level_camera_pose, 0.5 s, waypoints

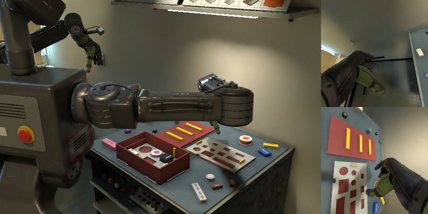R 198 540 1091, 33 94 -6, -9 10 99, 48, tips 14 4 124, 15 89 126, 7 44 74, -10 40 66, -21 39 60. L -293 359 1337, 0 100 0, -28 0 -96, 96, tips 15 12 123, 21 -106 124, 4 -106 125, -13 -107 122, -28 -104 102. Base. Camera 640, -1 38 92, 100 2 0
R549635523533594494491510599048t500500500i500500500m500500500r500500500l500500500 L427590584500600500472500404096t500500500i500500500m500500500r500500500l500500500 B500500500

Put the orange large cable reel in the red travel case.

R579639530531594513458502591048l500499500
